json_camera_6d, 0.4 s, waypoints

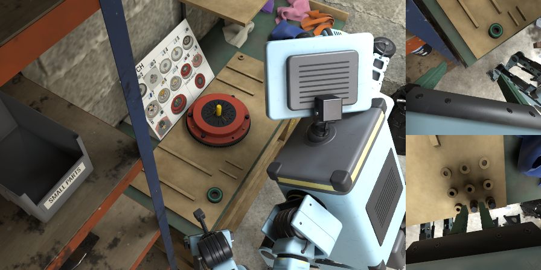R 395 -232 1598, 0 57 82, 54 -69 48, 24. L 11 305 1107, -9 12 99, 98 -16 11, 110. Base. Camera 1237, 0 -57 -82
{"right": {"position": [0.395, -0.232, 1.598], "rotation": [-0.841, -0.444, 0.308, 0.541, -0.689, 0.483], "gripper": 0.024}, "left": {"position": [0.011, 0.305, 1.107], "rotation": [-0.168, -0.981, 0.099, 0.982, -0.158, 0.106], "gripper": 0.110}, "base": [0.000, 0.000, 0.000]}

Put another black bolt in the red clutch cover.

{"right": {"position": [0.395, -0.228, 1.605], "rotation": [-0.841, -0.446, 0.307, 0.541, -0.688, 0.483], "gripper": 0.024}, "left": {"position": [0.011, 0.305, 1.107], "rotation": [-0.168, -0.981, 0.099, 0.982, -0.158, 0.106], "gripper": 0.110}, "base": [0.000, 0.000, 0.000]}
